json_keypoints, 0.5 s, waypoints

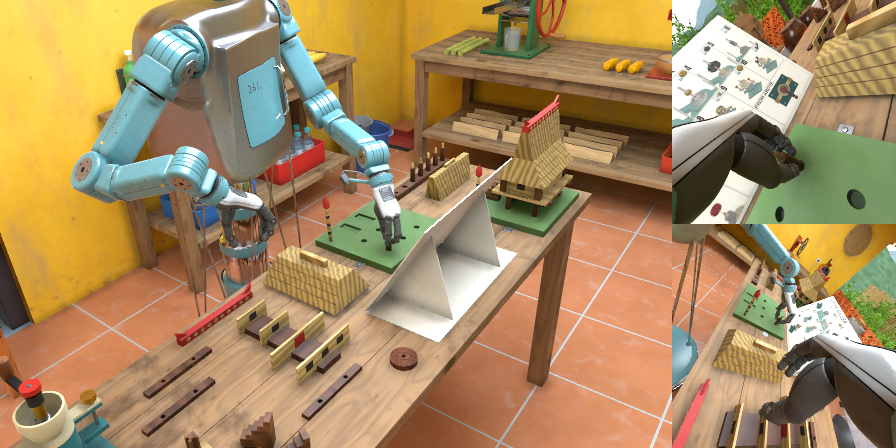R 269 -382 974, 0 0 -100, 65 76 0, 52, tips 15 13 124, 24 80 126, 6 80 125. L 475 -44 814, 3 0 -100, -69 72 -3, 10, tips 15 -34 124, 25 -59 125, 6 -60 125. Base. Camera 894 -1337 1641, -35 79 -50, 93 37 -5
{"right": {"points": [268.7, -381.9, 1093.5, 245.7, -408.7, 973.4, 292.5, -354.6, 973.7], "thumb": [15.2, 13.4, 124.4], "index": [23.9, 79.9, 125.6], "middle": [5.9, 80.1, 125.1]}, "left": {"points": [471.2, -43.4, 934.0, 464.7, -33.0, 813.7, 485.7, -54.7, 814.4], "thumb": [15.4, -34.3, 124.1], "index": [24.5, -59.3, 125.4], "middle": [5.7, -59.6, 125.0]}, "base": [0.0, 0.0, 0.000]}

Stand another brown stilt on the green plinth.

{"right": {"points": [268.9, -382.0, 1093.5, 245.7, -408.9, 973.4, 292.7, -354.5, 973.6], "thumb": [15.3, 13.1, 124.4], "index": [23.9, 80.0, 125.6]}, "left": {"points": [471.1, -34.8, 972.0, 458.4, -18.1, 851.4, 491.6, -52.5, 852.6], "thumb": [15.3, -25.6, 124.0], "index": [24.5, -68.4, 125.3], "middle": [5.8, -68.6, 124.9]}, "base": [-0.2, 0.3, 0.000]}
